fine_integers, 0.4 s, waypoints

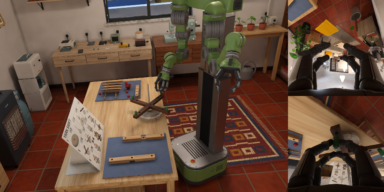R 361 -24 134, 43 5 -90, -16 99 -2, 11, tips 19 -13 147, 18 14 147, -18 7 144, -18 -6 144. L 356 672 462, 54 47 -70, -66 76 0, 37, tips 19 27 146, 18 -26 146, -18 -26 146, -18 26 147. Base. Camera 1081 1455 1032, -32 -81 -50, -91 41 -7
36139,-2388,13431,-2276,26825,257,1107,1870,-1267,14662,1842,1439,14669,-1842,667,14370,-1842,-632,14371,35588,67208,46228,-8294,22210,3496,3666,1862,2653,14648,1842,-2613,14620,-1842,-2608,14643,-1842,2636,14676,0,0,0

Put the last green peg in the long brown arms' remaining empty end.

36360,-2272,12261,-2301,26775,205,0,1871,-537,14382,2042,339,14269,-1842,356,14244,-1842,-321,14243,35640,67258,46284,-8295,22215,3494,3611,1863,2494,14642,1842,-2530,14611,-1842,-2536,14633,-1842,2641,14671,41,46,-8
